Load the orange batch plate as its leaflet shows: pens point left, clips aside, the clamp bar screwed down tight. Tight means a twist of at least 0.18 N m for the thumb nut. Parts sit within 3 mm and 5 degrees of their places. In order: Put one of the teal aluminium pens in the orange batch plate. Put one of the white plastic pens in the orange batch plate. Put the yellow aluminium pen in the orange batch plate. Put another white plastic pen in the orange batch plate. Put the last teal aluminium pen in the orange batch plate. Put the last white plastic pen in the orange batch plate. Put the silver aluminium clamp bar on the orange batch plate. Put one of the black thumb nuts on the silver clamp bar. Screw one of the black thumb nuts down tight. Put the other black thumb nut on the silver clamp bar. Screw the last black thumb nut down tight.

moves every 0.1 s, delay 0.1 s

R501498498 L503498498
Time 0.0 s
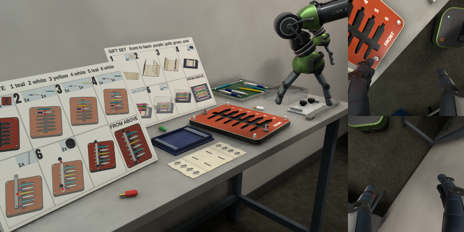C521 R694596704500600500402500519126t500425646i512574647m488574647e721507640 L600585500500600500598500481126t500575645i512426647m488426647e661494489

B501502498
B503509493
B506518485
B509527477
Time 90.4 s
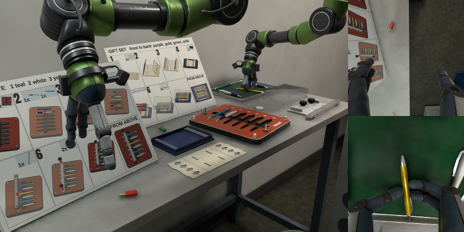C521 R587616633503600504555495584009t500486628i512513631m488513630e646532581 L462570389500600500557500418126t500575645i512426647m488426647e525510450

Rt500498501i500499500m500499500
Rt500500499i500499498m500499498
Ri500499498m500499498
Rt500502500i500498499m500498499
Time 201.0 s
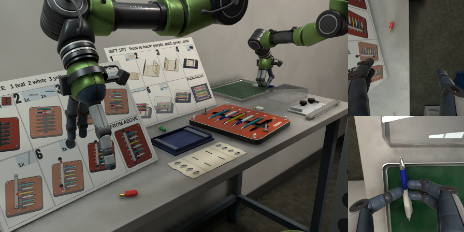C521 R610614642504599485431492428007t500487628i512511631m488511631e650534574 L462570389500600500557500418126t500575645i512426647m488426647e525510450

hold
hold
hold
hold
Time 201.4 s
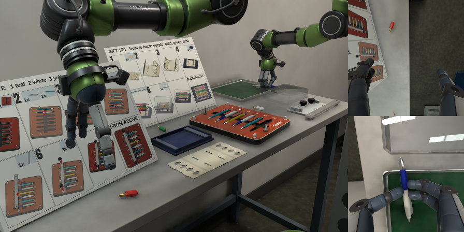C521 R612614640504599485431492428006t500488628i512511631m488511631e652535572 L462570390500600500557500418126t500575645i512426647m488426647e525510450

Rt500501500m500499500
Ri500499500
Rt500499500i500501500m500501500
Rt500498500i500502500m500502500
Rt500496500i500504500m500504500
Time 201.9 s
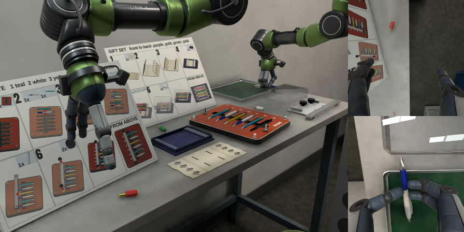C521 R612614640504599485431492428007t500487628i512511631m488511631e652535572 L462570390500600500557500418126t500575645i512426647m488426647e525510450

Rt500496500i500504500m500504500
hold
Rt500499501i500503500m500503500
Rt500499501
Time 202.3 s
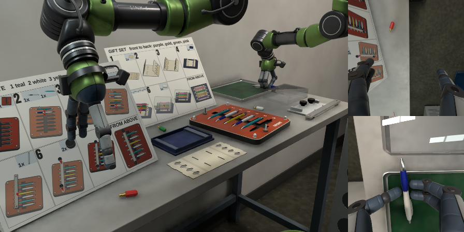C521 R612615639504599485431492428016t500483628i512515631m488515631e652535572 L462570390500600500557500418126t500575645i512426647m488426647e525510450

R501500500
R502501500t500499501
hold
R502501500
hold
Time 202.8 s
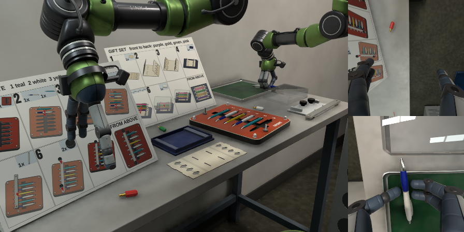C521 R613615639504599485431492428018t500482629i512517631m488517631e652535572 L462570390500600500557500418126t500575645i512426647m488426647e525510450

hold
Rt500505501i500495500m500495500
Rt500505500
Rt500505500i500495500m500495500
Rt500505500i500495500m500495500
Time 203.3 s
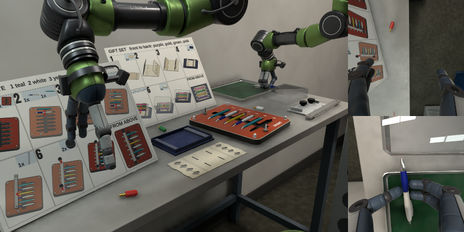C521 R613615639504599485431492428011t500486630i512513631m488513631e652535572 L462570390500600500557500418126t500575645i512426647m488426647e525510450

Rt500501500i500495500m500495500
Rt500501499i500499499m500499499
Rt500503498i500498498m500498498
Rt500504497
Rt500505498i500497499m500497499
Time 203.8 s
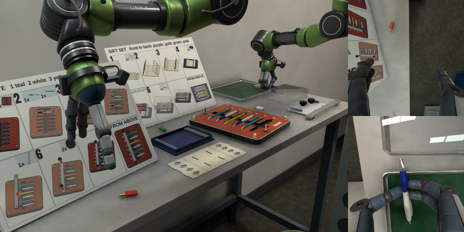C521 R613615639504599485431492428008t500486630i512512631m488511631e652535572 L462570390500600500557500418126t500575645i512426647m488426647e525510450

Rt500504498
hold
hold
R501496500
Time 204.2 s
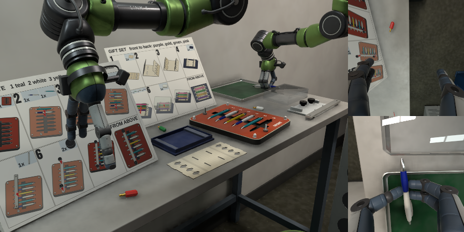C521 R613615639504599485431492428007t500488629i512512631m488511631e652535572 L462570390500600500557500418126t500575645i512426647m488426647e525510450

R500492500
R498482500
R495474497500502501500
R491470488499508502500
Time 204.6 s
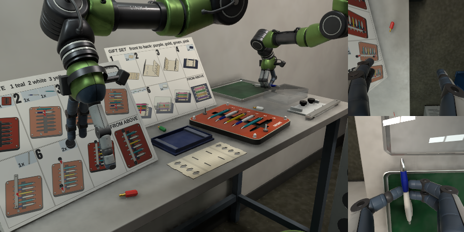C521 R612613640504599485431492428007t500488629i512512631m488511631e652535571 L462570390500600500557500418126t500575645i512426647m488426647e525510450

R488471478498515504500
R484478472497521506500
R480484470497523508500
R477491471498524509500
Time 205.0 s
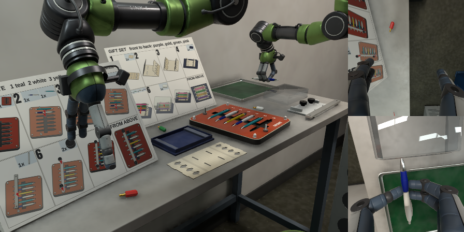C521 R608604634499599484423489437007t500488629i512512631m488511631e653535569 L462570390500600500557500418126t500575645i512426647m488426647e525510450

R476494472499524509500
R474494474500525510500
R472493474501524511500
R470493471502524512500
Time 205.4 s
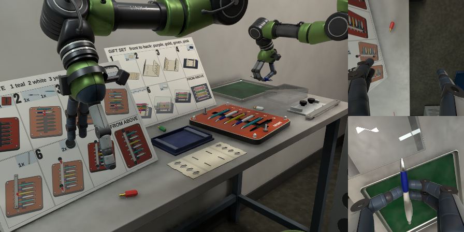C521 R600602626485598485411480459007t500488629i512512631m488511631e655536567 L462570390500600500557500418126t500575645i512426647m488426647e525510450

R469494466503523512500
R472494458503523512500
R477494451502523511500
R483495444501524510500
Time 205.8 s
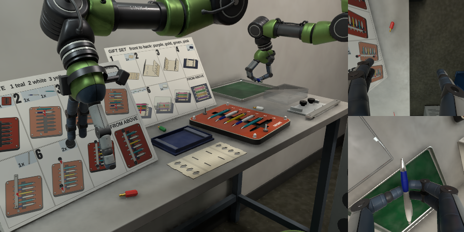C521 R590600616470595495406470482007t500488629i512512631m488511631e658536563 L462570390500600500557500418126t500575645i512426647m488426647e525510450

R487496439500525509500
R487496435499525508500
R486496433498525507500
R483497431497524505500
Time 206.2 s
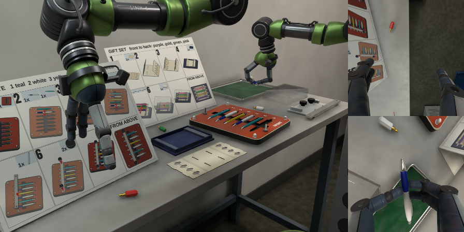C521 R584598598461592505408461506007t500488629i512512631m488511631e666536557 L462570390500600500557500418126t500575645i512426647m488426647e525510450

R480498431496524502500
R479499430496522500500
R479500428496520498500
R481502426496517496500
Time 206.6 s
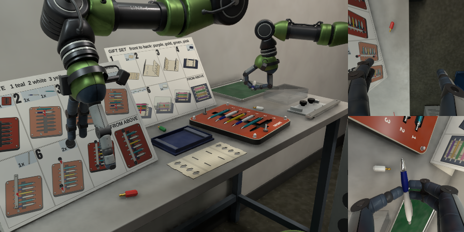C521 R578597578461591514414458530007t500488629i512512631m488511631e669536558 L462570390500600500557500418126t500575645i512426647m488426647e525510450

R484504424496515494500
R490506424496513492500
R496507424495512490500
R500510425494511489500
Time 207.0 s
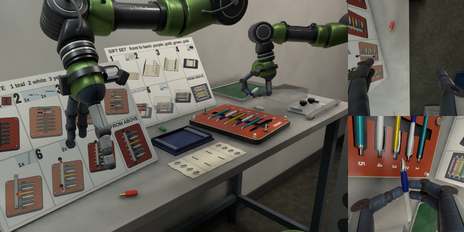C521 R572599555468593518419464546007t500488629i512511631m488511631e662536559 L462570390500600500557500418126t500575645i512426647m488426647e525510450

R502514425493511489500
R501517426492512490500
R499518428491512491500t500503499i500497498m500497498
R499516438492511493500
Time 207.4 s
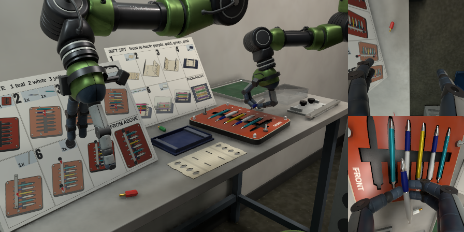C521 R572603532481597515422476558007t500488629i512511631m488511631e652536556 L462570390500600500557500418126t500575645i512426647m488426647e525510450

R499513451493509494500
R500508469495506497500
hold
hold
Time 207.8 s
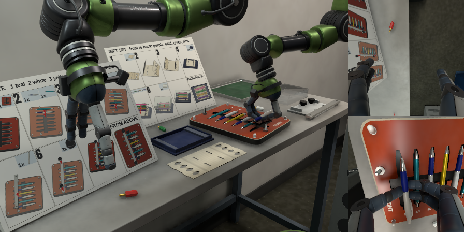C521 R571607515490599510427486567007t500487630i512511630m488511631e644534552 L462570389500600500557500418126t500575645i512426647m488426647e525510450

hold
R500500499499500500500
hold
hold
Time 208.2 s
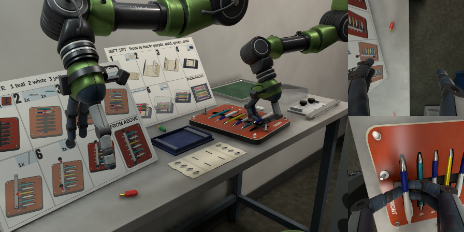C521 R571608513490599509428487568007t500487630i512511630m488511631e644534552 L462570390500600500557500418126t500575645i512426647m488426647e526510450

R499503499
R498507499500500501500
R497509499
R498508500
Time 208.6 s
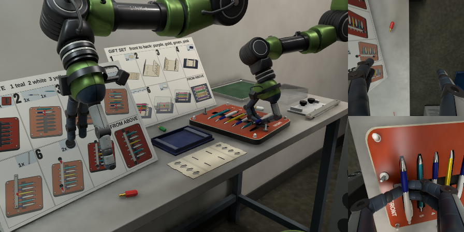C521 R571609513490599508428487568007t500487630i512511630m488511631e643534551 L462570390500600500557500418126t500575645i512426647m488426647e525510450

R499505500
hold
hold
hold
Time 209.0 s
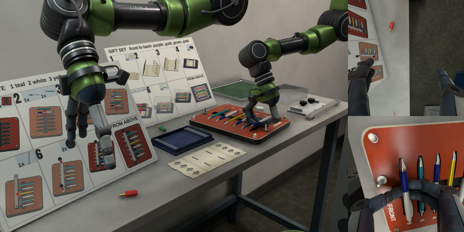C521 R570610513490599508428487568006t500488629i512511630m488511631e642534551 L462570390500600500557500418126t500575645i512426647m488426647e525510450

R502502501501500500500
R503503502
hold
R503503502501499500500
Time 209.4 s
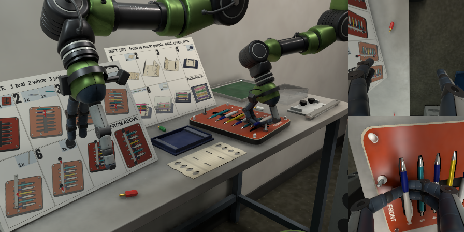C521 R570611513490599509428487568006t500488629i512511631m488511631e642534551 L462570390500600500557500418126t500575645i512426647m488426647e525510450

hold
hold
hold
R502501502498500496500
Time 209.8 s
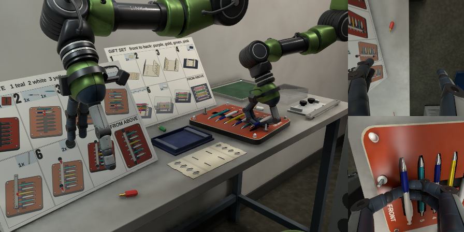C521 R570611513490599509428486568006t500488628i512512631m488511631e642534551 L462570389500600500557500418126t500575645i512426647m488426647e525510450

R502499502496500494500
R502499502496500494500
R502500501
hold
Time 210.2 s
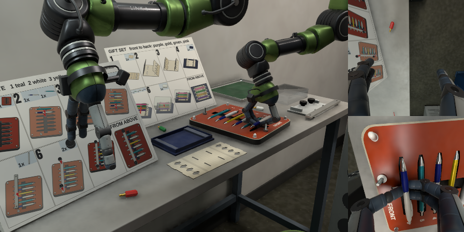C521 R570611513494600506427492568007t500488629i512512631m488511631e640533551 L462570390500600500557500418126t500575645i512426647m488426647e525510450

hold
R501500500
hold
hold
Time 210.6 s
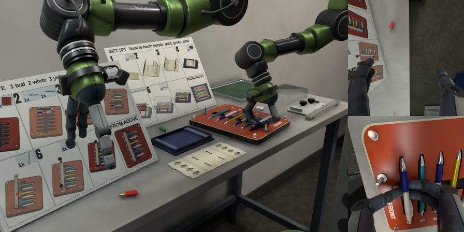C521 R570611513495600505427493568007t500488630i512511631m488511631e640533551 L462570390500600500557500418126t500575645i512426647m488426647e525510450

hold
Rt500501499i500498499m500499499
R502499500t500500499i500499500m500499500
Rt500498500i500502500m500502500
Rt500497500i500503500m500503500
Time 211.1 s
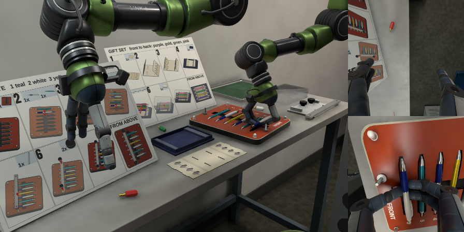C521 R570611513495600505427493568008t500487629i512511631m488511631e639533551 L462570390500600500557500418126t500575645i512426647m488426647e525510450

Rt500496500i500505500m500505500
Rt500496500
Ri500503500m500503500
Rm500502500
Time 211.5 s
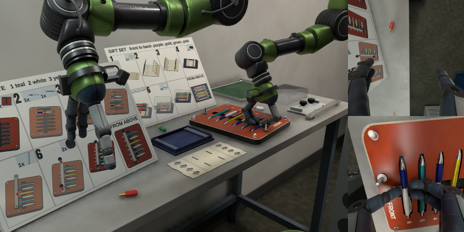C521 R571611513495600505427493568017t500482630i512516631m488516631e640533551 L462570390500600500557500418126t500575645i512426647m488426647e525510450

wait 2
R502495499
R502490499
R501482498
R501475500
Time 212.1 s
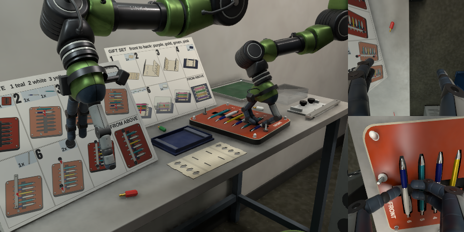C521 R571610513495600505427493568019t500481630i512517631m488517631e640533551 L462570390500600500557500418126t500575645i512426647m488426647e525510450

R509468508500499502500
R519466519501499504500
R531472531502500505500
R539481540503501504500
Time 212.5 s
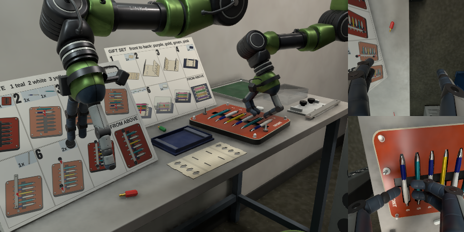C521 R572601514494600505427492568019t500481630i512517631m488517631e644534553 L462570389500600500557500418126t500575645i512426647m488426647e525510450

R545487544504503503500
R548490545505504502500
R550493544504504502500
R552497543504503503500
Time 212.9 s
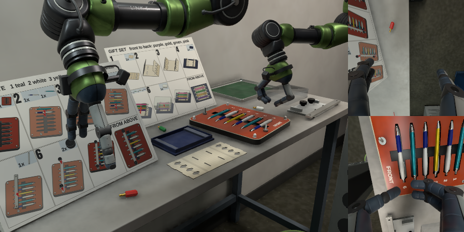C521 R585596527490599508429487569019t500481630i512517631m488517631e661536559 L462570390500600500557500418126t500575645i512426647m488426647e525510450

R554499542503502503500
R555500540502501503500
R557501538502500502500
R558503536502500501500
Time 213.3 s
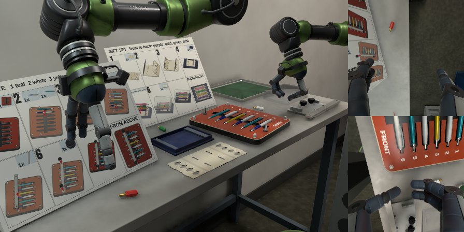C521 R600595540487598512431483570019t500481630i512517631m488517631e681534563 L462570390500600500557500418126t500575645i512426647m488426647e525510450

R557505534502500500500
R557507533502500499500
R557507533
R558507533502501498500
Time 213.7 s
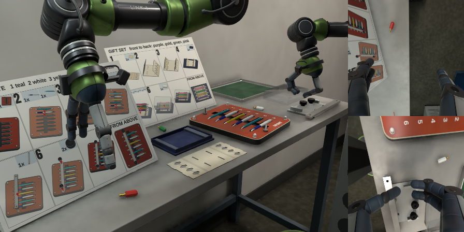C521 R618596551486598513431481570019t500481630i512517631m488517631e699529561 L462570390500600500557500418126t500575645i512426647m488426647e525510450

R560507529501501499500
R561506522500501499500
R555506513498500499500
R545505507498500498500
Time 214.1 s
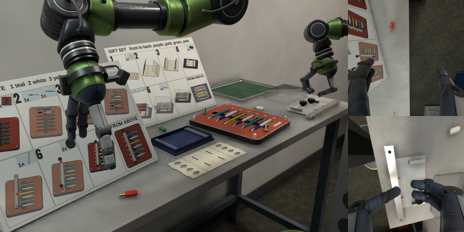C521 R636599561488598514431482571019t500481630i512517631m488517631e713521548 L462570390500600500557500418126t500575645i512426647m488426647e525510450

R529503503
hold
R506501501
R502501501500500500500
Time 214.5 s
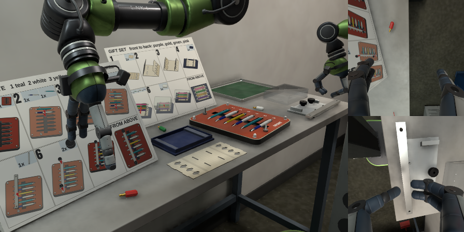C521 R647600562489599512431484571019t500481630i512517631m488517631e716515535 L462570389500600500557500418126t500575645i512426647m488426647e525510450

hold
R501500501
hold
hold
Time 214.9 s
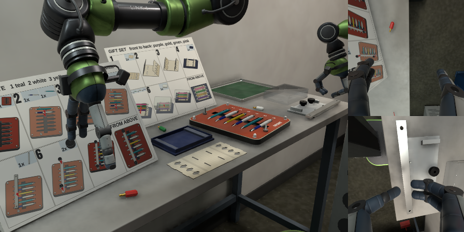C521 R648600562489599512431484571019t500481630i512517631m488517631e717515535 L462570390500600500557500418126t500575645i512426647m488426647e525510450

hold
Rt500493506i500507506m500506506
Rt500476516i500524515m500524515
Rt500456517i500544517m500544517
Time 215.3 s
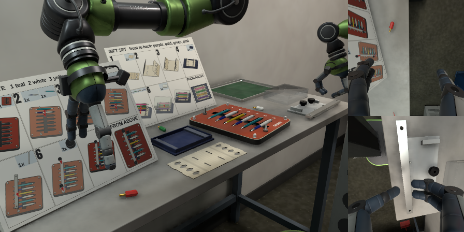C521 R648600562489599512431484571025t500478633i512520634m488520634e716515535 L462570389500600500557500418126t500575645i512426647m488426647e525510450

Rt500455510i500548509m500549509
Ri500534501
Ri500517498
Rt500492498
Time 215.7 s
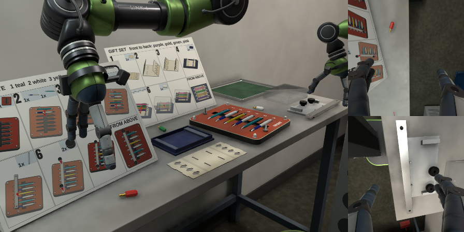C521 R648600562489599512431484571123t500431647i512570647m488571648e716515535 L462570389500600500557500418126t500575645i512426647m488426647e525510450

hold
Rt500502499i500496500m500497500
R500502502t500511500i500488500m500489500
R499505504501500501500t500512500m500489500
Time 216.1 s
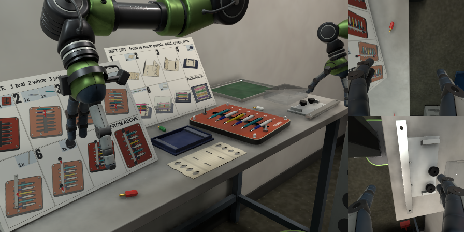C521 R648600562489599512431484571126t500428646i512571647m488571647e716515535 L462570389500600500557500418126t500575645i512426647m488426647e525510450

R497507506502500502500t500511499i500490499m500490499
R496507506t500511499i500490499m500490499
R497509505501500502500t500511500i500489500m500490500
R498512503t500512500i500488500m500488500
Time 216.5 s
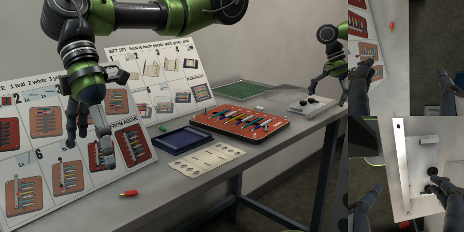C521 R646602563488598513431482570096t500443645i512556646m488556647e715516534 L462570389500600500557500418126t500575645i512426647m488426647e525510450

R499514502t500513500i500488500m500488500
R500513501t500512500i500488500m500489500
R501511501t500512500i500488500m500488500
R501508501t500512500i500488500m500488500
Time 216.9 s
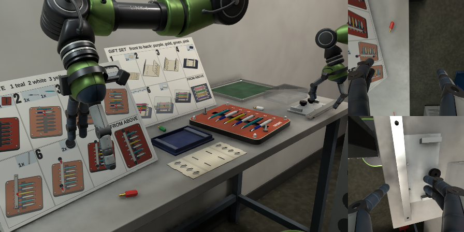C521 R646606564487598513432481570068t500458645i512542647m488543647e714517534 L462570389500600500557500418126t500575645i512426647m488426647e525510450

R501506501t500512500i500488500m500488500
Rt500507500i500489500m500488500
Rt500506499i500495499m500495499
R501500500t500503500i500497500m500497500
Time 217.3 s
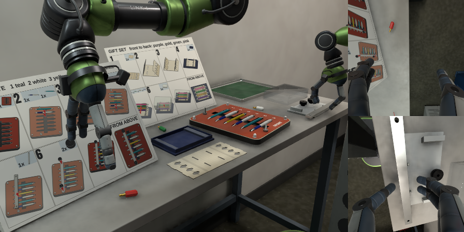C521 R646608564487598513432481570043t500470646i512529647m488529647e713517534 L462570389500600500557500418126t500575645i512426647m488426647e525510450

Rt500505499i500497499m500496499
Rt500511497i500491498m500491498
Rt500504500i500496500m500495500
R502503501499500499500t500499501i500501501m500501501
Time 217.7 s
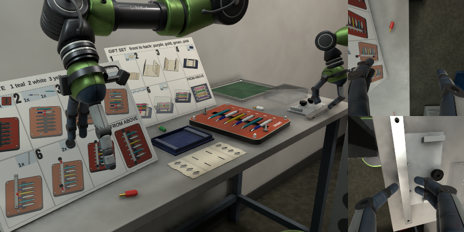C521 R646608564487598513432481570029t500478644i512523645m488523645e713517534 L462570389500600500557500418126t500575645i512426647m488426647e525510450

R502506501498500497500t500502500i500499500m500498500
R501509501t500499501i500499501m500499501
R500510501t500503500i500498500m500497500
R500509501t500506499i500495499m500495499
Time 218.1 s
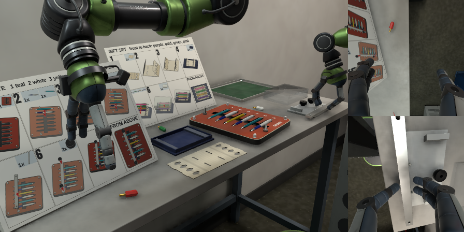C521 R646609564489599512431484571028t500478645i512523646m488522646e712518534 L462570389500600500557500418126t500575645i512426647m488426647e525510450

R501508501t500499500i500500501m500501500
Rt500497501i500501501
Rt500495501i500502501m500503501
Rt500498501
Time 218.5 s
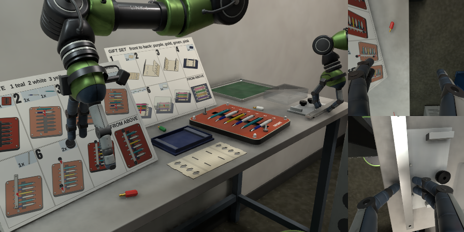C521 R646611564489599512431484571027t500478645i512521646m488522646e711519535 L462570389500600500557500418126t500575645i512426647m488426647e525510450

hold
Ri500503501
hold
Rt500504500i500497501m500497501
R501502501499500499500t500505500i500496500m500496500
R501502501498500499500t500505500i500496500m500495500
Rt500501500i500495500m500494500
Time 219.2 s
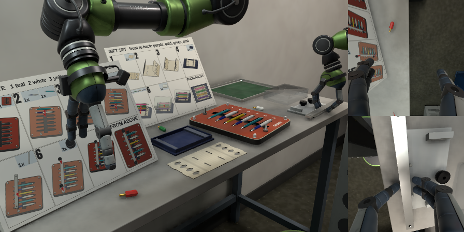C521 R646611564489599512431484571024t500479646i512520647m488521647e711519534 L462570389500600500557500418126t500575645i512426647m488426647e525510450

hold
Ri500495500
Ri500495500m500493500
Ri500494499m500493499
